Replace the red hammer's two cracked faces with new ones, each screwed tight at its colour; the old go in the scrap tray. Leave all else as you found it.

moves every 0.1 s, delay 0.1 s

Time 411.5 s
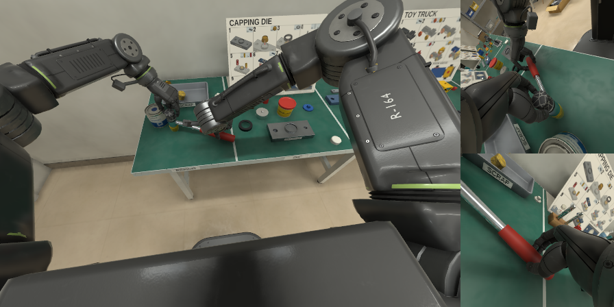C557 R487611346500600500523500597023t513521604i520556605m505556606r491536547l482535542e544525316 L442594356486599504403485518018t512481605i513436605m505464563r491466555l482467550e401539293

Lt501494499i501508499m500500498r500500499l500500499
Lt501495499m500500497r500500497l501500498
Ri499493498 L501500499500498500500t501493499i501508499
L501499499502489500500t500493498m500500497l501500498
L500499499503477500500m500500497r500500498l500500498
L500499499506463499500t501492498r500500498e475489481
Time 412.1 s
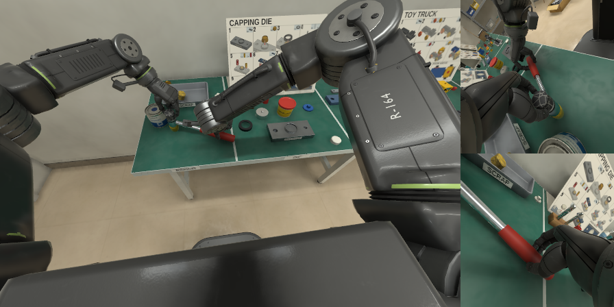C557 R487611347500600500523500597023t513520604i520556605m505556605r491536547l482535542e544525316 L443594356485599504402485515017t512481605i513439605m506464559r491466552l483467548e401539293

L500499499507453498500
L500499499509447497500t503491498i500508498m500500498r500499498l500499498
L501499499509444497500t503490498i500510498m500500498e482472478
L502499499510443496500t503488498i500511498m500500498r500499498
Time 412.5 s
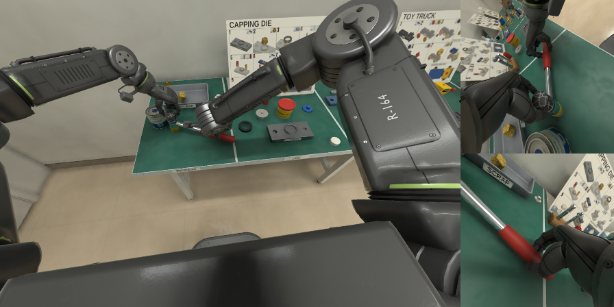C556 R492613347500600500522500598023t513520604i520556605m505556606r491536547l482535542e549527318 L447597357483599504406485470017t511480604i513439605m506464557r492466550l482467546e398537286

L502499498510443496500t503487497i501511498m500500498r500499498l500499498e498469489
L502499498510444496500t503485496i501512497m500499498e500484495
L502499498509445496500
L502499500509449497500t504485497i502512498m500499499r500499499
